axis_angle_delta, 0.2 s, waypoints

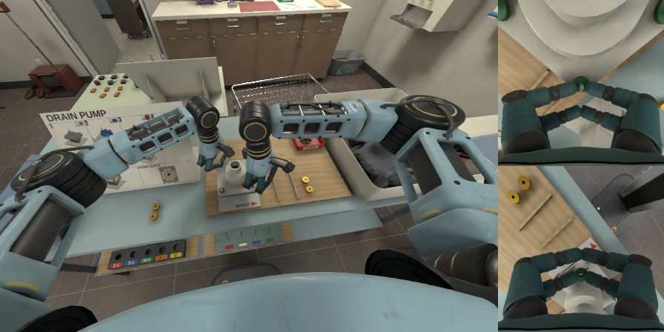R 371 -95 135, -11 -13 -98, -76 65 0, 0, tips 19 -5 108, 19 7 108, -19 13 108, -19 -13 108. L 500 52 91, 0 0 -100, -71 71 0, 9, tips 19 13 108, 19 -12 108, -19 -7 108, -19 6 108. Base. Head -9 54. Camera 126 -11 582, 57 -9 -82, -15 -99 0

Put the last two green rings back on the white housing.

right position: -0.5 1.2 -0.1; rotation: -0.04 0.07 -1.00 9.8; thumb: 0.0 0.1 -0.1; index: 0.0 -0.2 -0.2; middle: 0.0 -0.3 -0.2; ring: 0.0 0.3 -0.2
left position: 0.0 0.0 0.0; gripper: 0.0; thumb: 0.0 -0.2 -0.1; index: 0.0 0.4 -0.3; middle: 0.0 0.3 -0.2; ring: 0.0 -0.2 -0.1
